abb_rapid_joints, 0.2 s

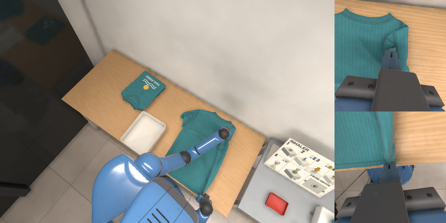R joints -28 -19 144 6 -106 6, 305 -67 878, 22 24 -94, 44 -89 -12, 3. L joints -3 35 77 -10 -83 18, 737 221 912, 49 15 -86, 29 -96 0, 3. Torso joints 631. Base. Camera 81 28 2388, 22 36 -91, 85 -53 0
T_ROB_R: MoveAbsJ [-28.3,-19.1,143.7,6.3,-106.2,6.0], vmax, fine, tool0;
T_ROB_R: g_MoveTo 3.0;
T_ROB_L: MoveAbsJ [-3.0,35.2,76.7,-10.3,-82.5,18.3], vmax, fine, tool0;
T_ROB_L: g_MoveTo 2.6;
Set_torso [630.6];
Set_base [0.0,0.0,0.0];

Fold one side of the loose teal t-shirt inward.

T_ROB_R: MoveAbsJ [-28.4,-19.1,143.6,6.3,-106.1,6.0], vmax, fine, tool0;
T_ROB_R: g_MoveTo 1.4;
T_ROB_L: MoveAbsJ [-3.1,35.3,76.6,-10.4,-82.5,18.3], vmax, fine, tool0;
T_ROB_L: g_MoveTo 0.0;
Set_base [0.0,-0.1,0.0];
